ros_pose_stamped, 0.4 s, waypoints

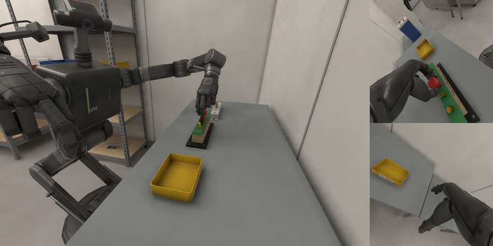R 424 -401 208, 0 0 -100, 100 0 0, 96, tips 15 -12 123, 23 106 124, 6 106 125, -10 40 66, -21 39 60. L 548 104 110, 0 0 -100, -1 100 0, 30, tips 15 -24 124, 24 -69 125, 7 -70 124, -10 -40 65, -22 -39 59. Base. Camera 725 -554 351, -33 85 -40, 93 36 0
right_pose: {position: {x: 0.4237, y: -0.4012, z: 0.2078}, orientation: {x: -0.707, y: -0.707, z: 0.000, w: 0.001}}
right_gripper: {position: 0.0960}
right_thumb: {thumb_x: 0.0150, thumb_y: -0.0123, thumb_z: 0.1230}
right_index: {index_x: 0.0232, index_y: 0.1055, index_z: 0.1243}
right_middle: {middle_x: 0.0059, middle_y: 0.1063, middle_z: 0.1253}
right_ring: {ring_x: -0.0097, ring_y: 0.0399, ring_z: 0.0664}
right_little: {little_x: -0.0208, little_y: 0.0385, little_z: 0.0597}
left_pose: {position: {x: 0.5483, y: 0.1040, z: 0.1099}, orientation: {x: 0.004, y: -1.000, z: -0.001, w: 0.000}}
left_gripper: {position: 0.0299}
left_thumb: {thumb_x: 0.0151, thumb_y: -0.0244, thumb_z: 0.1237}
left_index: {index_x: 0.0235, index_y: -0.0689, index_z: 0.1248}
left_middle: {middle_x: 0.0065, middle_y: -0.0696, middle_z: 0.1244}
left_ring: {ring_x: -0.0099, ring_y: -0.0400, ring_z: 0.0652}
left_little: {little_x: -0.0216, little_y: -0.0389, little_z: 0.0590}
base: {forward: 0.0000, left: 0.0000, turn_left: 0.000}

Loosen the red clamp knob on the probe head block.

right_pose: {position: {x: 0.4243, y: -0.4012, z: 0.2074}, orientation: {x: -0.707, y: -0.707, z: 0.000, w: 0.002}}
right_thumb: {thumb_x: 0.0149, thumb_y: -0.0120, thumb_z: 0.1231}
right_index: {index_x: 0.0233, index_y: 0.1056, index_z: 0.1243}
right_middle: {middle_x: 0.0055, middle_y: 0.1063, middle_z: 0.1253}
right_ring: {ring_x: -0.0098, ring_y: 0.0403, ring_z: 0.0670}
right_little: {little_x: -0.0206, little_y: 0.0390, little_z: 0.0595}
left_pose: {position: {x: 0.5486, y: 0.1033, z: 0.1104}, orientation: {x: 0.155, y: -0.988, z: -0.001, w: 0.001}}
left_gripper: {position: 0.0125}
left_thumb: {thumb_x: 0.0211, thumb_y: -0.0737, thumb_z: 0.0985}
left_index: {index_x: 0.0206, index_y: -0.0422, index_z: 0.1146}
left_middle: {middle_x: 0.0052, middle_y: -0.0447, middle_z: 0.1131}
left_ring: {ring_x: -0.0098, ring_y: -0.0400, ring_z: 0.0609}
left_little: {little_x: -0.0202, little_y: -0.0400, little_z: 0.0548}
